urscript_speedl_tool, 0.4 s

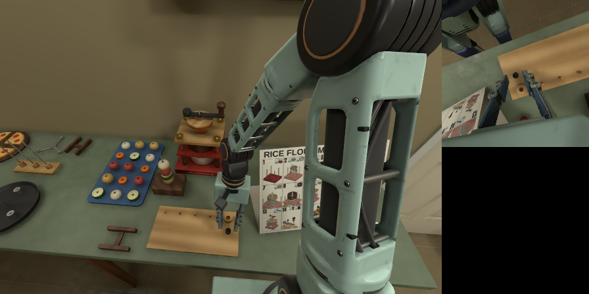R 25 635 272, -5 97 -25, -99 -1 16, 38. Base. Head 4 46. Camera 707, 0 72 69, 100 0 0

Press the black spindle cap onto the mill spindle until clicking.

speedl(in_tool([-0.004, -0.001, 0.028, 0.00, 0.00, 0.00]), a=5)
rq_move(184)
set_base([0.000, 0.000, 0.000])
set_head([0.00, 0.00])
